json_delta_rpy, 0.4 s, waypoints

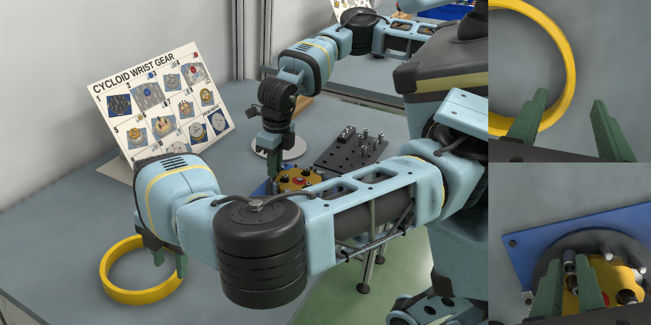R 453 40 69, 0 0 -100, 0 -100 0, 15. L 458 431 67, 0 0 -100, -100 0 0, 47. Base. Camera 12 855 688, 46 -70 -54, -84 -54 0

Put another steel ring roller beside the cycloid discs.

{"right": {"position": {"x": 0.4, "y": -0.8, "z": -8.6}, "rotation": {"roll": -0.1, "pitch": 0.0, "yaw": 0.0}, "grip": 0.00}, "left": {"position": {"x": 0.2, "y": -0.1, "z": -0.5}, "rotation": {"roll": -0.1, "pitch": 0.2, "yaw": 0.6}}, "base": {"forward": -0.5, "left": -0.3, "turn_left": 0.0}}
